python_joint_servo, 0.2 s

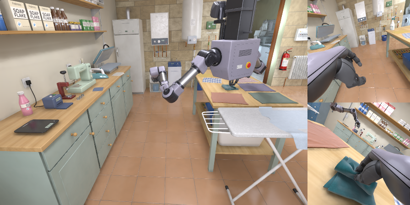R joints 13 57 57 114 -93 -95, 395 -536 859, 10 36 -93, 36 86 37, 0, tips 14 36 125, 21 50 126, 5 53 127, -11 47 122, -28 48 110. L joints 7 46 118 63 -63 18, 520 321 1002, 11 -45 -89, -96 17 -21, 20, tips 15 -22 124, 23 -71 125, 5 -44 75, -11 -40 66, -27 -38 60. Torso joints 454. Base. Camera -846 1063 1459, 83 -40 -39, -45 -89 -4
right.servo_j([0.224, 0.998, 1.000, 1.983, -1.619, -1.664])
right.gripper.move(0.000)
right.move_thumb(0.014, 0.036, 0.125)
right.move_index(0.021, 0.050, 0.126)
right.move_middle(0.005, 0.053, 0.127)
right.move_ring(-0.011, 0.047, 0.122)
right.move_little(-0.028, 0.048, 0.110)
left.servo_j([0.121, 0.797, 2.064, 1.105, -1.093, 0.313])
left.gripper.move(0.020)
left.move_thumb(0.015, -0.022, 0.124)
left.move_index(0.023, -0.071, 0.125)
left.move_middle(0.005, -0.044, 0.075)
left.move_ring(-0.011, -0.040, 0.066)
left.move_little(-0.027, -0.038, 0.060)
torso.move(0.454)
base.move(0.000, 0.000, 0.000)

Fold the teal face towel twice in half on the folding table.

right.servo_j([0.191, 1.012, 1.027, 2.008, -1.601, -1.661])
right.move_thumb(0.017, 0.061, 0.116)
right.move_index(0.020, 0.037, 0.120)
right.move_middle(0.005, 0.045, 0.123)
right.move_ring(-0.010, 0.047, 0.122)
left.servo_j([0.119, 0.799, 2.065, 1.106, -1.092, 0.314])
left.move_index(0.023, -0.070, 0.125)
left.move_middle(0.005, -0.044, 0.074)
left.move_ring(-0.011, -0.041, 0.066)
